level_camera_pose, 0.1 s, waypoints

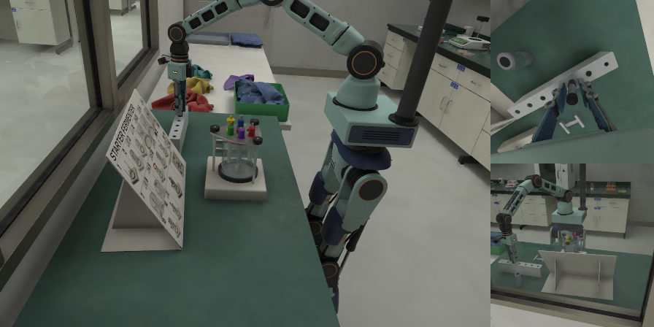R -211 533 1318, 0 100 0, 21 0 98, 30. Base. Camera 642, 4 50 87, 100 -8 0
R447633579500600500521500598030 B500500500

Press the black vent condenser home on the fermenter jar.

R447633580500600500521500598000
